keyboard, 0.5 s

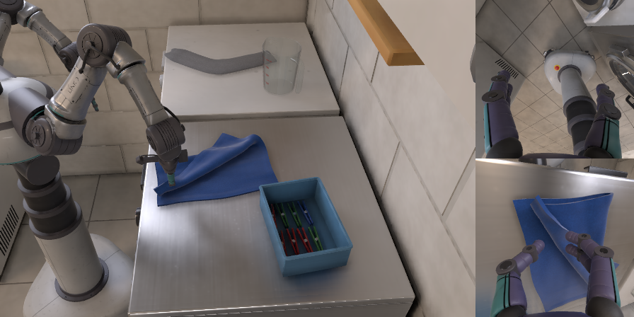R -155 725 724, -7 95 29, -21 -30 93, 21, tips 0 -16 96, 8 16 97, -8 16 96. L -483 820 1153, 0 100 0, 75 0 -66, 83, tips 0 50 96, 8 -49 97, -8 -49 97. Camera 1639, 0 68 74, 100 0 0

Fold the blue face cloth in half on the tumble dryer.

R> d41 r2 w61 k5 q17 l4 x1
